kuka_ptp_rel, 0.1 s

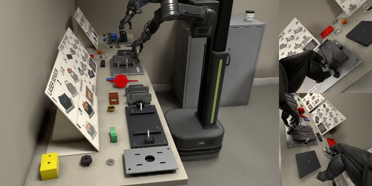R joints 104 57 -106 111 87 -47 23, 522 -161 160, -5 7 -100, 81 58 0, 53, tips 12 7 104, 18 72 105, 3 72 105, -10 72 102, -24 74 92. L joints 109 33 -126 125 48 -65 107, 475 94 76, 0 0 -100, -100 0 0, 8, tips 13 -28 104, 17 -51 105, 4 -47 105, -10 -43 102, -24 -44 92. Torso joints 685. Base. Camera 672 1728 644, -11 -88 -47, -99 13 0

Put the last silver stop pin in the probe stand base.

R: GRIP(52.7)
L: PTP_REL {A1 -0.18, A2 -0.01, A3 -0.05, A4 0.04, A5 -0.24, A6 -0.05, A7 0.15}
L: GRIP(0.0)
